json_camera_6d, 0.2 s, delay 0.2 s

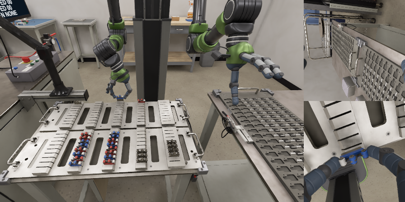R -167 -31 763, -14 79 60, -97 -22 6, 59, tips 0 -27 146, 12 25 150, -12 74 147. L 268 -33 395, 5 91 -42, -5 42 91, 126, tips 0 75 145, 12 -74 147, -12 -74 147. Base. Camera 512, 2 -80 -61
{"right": {"position": [-0.167, -0.031, 0.763], "rotation": [-0.177, 0.572, -0.801, -0.974, -0.218, 0.060], "gripper": 0.059, "thumb": [0.000, -0.027, 0.146], "index": [0.012, 0.025, 0.150], "middle": [-0.012, 0.074, 0.147]}, "left": {"position": [0.268, -0.033, 0.395], "rotation": [-0.998, 0.024, -0.064, -0.048, 0.420, 0.906], "gripper": 0.126, "thumb": [0.000, 0.075, 0.145], "index": [0.012, -0.074, 0.147], "middle": [-0.012, -0.074, 0.147]}, "base": [0.000, 0.000, 0.000]}

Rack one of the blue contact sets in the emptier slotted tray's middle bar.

{"right": {"position": [-0.168, -0.026, 0.766], "rotation": [-0.173, 0.572, -0.802, -0.975, -0.215, 0.057], "gripper": 0.056, "thumb": [0.000, -0.025, 0.146], "index": [0.012, 0.021, 0.150], "middle": [-0.012, 0.074, 0.147]}, "left": {"position": [0.268, -0.033, 0.395], "rotation": [-0.998, 0.024, -0.064, -0.048, 0.420, 0.906], "gripper": 0.126, "thumb": [0.000, 0.075, 0.145], "index": [0.012, -0.074, 0.147], "middle": [-0.012, -0.074, 0.147]}, "base": [0.000, 0.000, 0.000]}
